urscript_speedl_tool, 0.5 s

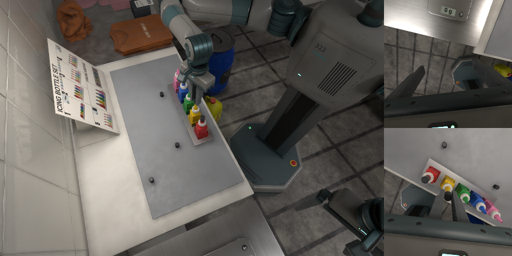R 27 685 518, 0 100 0, -70 0 71, 19. L 343 579 40, 0 100 0, -69 0 73, 128. Base. Camera 876, 2 87 49, 100 -2 0

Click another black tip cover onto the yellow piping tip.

speedl(in_tool([0.001, 0.000, 0.008, 0.00, 0.00, 0.00]), a=5) # right
rq_move(230) # right
speedl(in_tool([0.001, 0.000, 0.000, 0.00, 0.00, 0.00]), a=5) # left
rq_move(0) # left
set_base([0.000, 0.000, 0.000])
